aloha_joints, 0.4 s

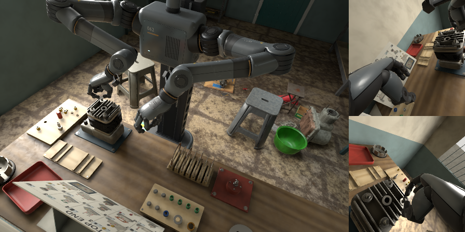R joints 91 60 -91 138 79 -109 165, 435 -141 194, 0 -1 -100, 35 -94 1, 4, tips 16 31 108, 25 59 109, 6 45 64, -14 43 56. L joints 76 90 -76 138 72 -47 40, 505 145 242, 0 0 -100, -83 56 0, 47, tips 17 -15 124, 26 -78 125, 6 -78 125, -13 -40 66. Torso joints 686. Base. Camera 946 400 832, -65 -24 -72, -43 90 9
[1.320, 1.578, -1.328, 2.404, 1.251, -0.817, 0.704, 0.49, 0.017, -0.015, 0.124, 0.026, -0.078, 0.125, 0.006, -0.078, 0.125, -0.013, -0.040, 0.066, 1.586, 1.039, -1.586, 2.400, 1.387, -1.897, 2.879, 0.04, 0.016, 0.031, 0.108, 0.025, 0.059, 0.109, 0.006, 0.045, 0.064, -0.014, 0.043, 0.056, 0.686, 0.000, 0.000, 0.000]

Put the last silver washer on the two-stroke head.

[1.323, 1.580, -1.327, 2.404, 1.256, -0.818, 0.701, 0.49, 0.016, -0.015, 0.124, 0.026, -0.079, 0.125, 0.006, -0.079, 0.125, -0.013, -0.040, 0.066, 1.653, 1.047, -1.661, 2.409, 1.400, -1.841, 2.888, 0.00, 0.018, 0.041, 0.103, 0.024, 0.050, 0.104, 0.006, 0.045, 0.064, -0.013, 0.043, 0.056, 0.685, 0.000, 0.000, 0.000]
